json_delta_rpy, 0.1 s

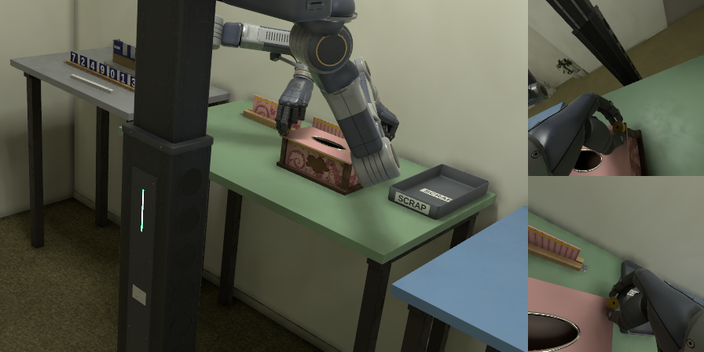R 507 -108 111, 0 0 -100, 96 -29 0, 17, tips 15 30 124, 24 63 125, 5 62 125, -10 40 59, -21 40 54. L 402 111 111, 0 0 -100, 94 34 0, 17, tips 15 -31 123, 24 -62 125, 6 -64 125, -10 -41 61, -21 -40 55. Base. Camera -1058 -1076 764, 70 60 -39, 68 -73 10

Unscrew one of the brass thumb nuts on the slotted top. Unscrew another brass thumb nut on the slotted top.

{"right": {"position": {"x": -0.2, "y": 0.3, "z": 0.0}, "rotation": {"roll": 0.0, "pitch": 0.0, "yaw": 0.8}, "grip": 0.03, "thumb": {"thumb_x": 0.0, "thumb_y": -1.5, "thumb_z": 1.0}, "ring": {"ring_x": 0.1, "ring_y": 0.5, "ring_z": -1.0}}, "left": {"grip": 0.03, "little": {"little_x": -0.7, "little_y": -0.2, "little_z": -1.2}}}
